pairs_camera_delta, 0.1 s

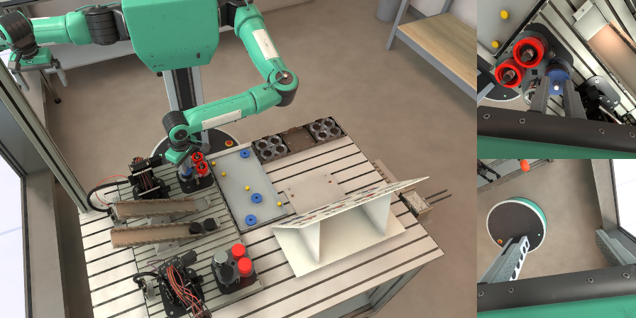R -633 -245 1173, 1 61 79, -98 17 -13, 110. L -183 29 1237, 2 62 79, -53 67 -52, 21. Base. Camera 1926, -1 -62 -78

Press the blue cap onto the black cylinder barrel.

R: position x=+0 y=-1 z=+0 rotation rx=-0.1 ry=+0.0 rz=+0.0 | L: position x=+5 y=-8 z=-11 rotation rx=-0.1 ry=+0.0 rz=+0.0 | base forward=+0 left=+0 turn_left=+0.0
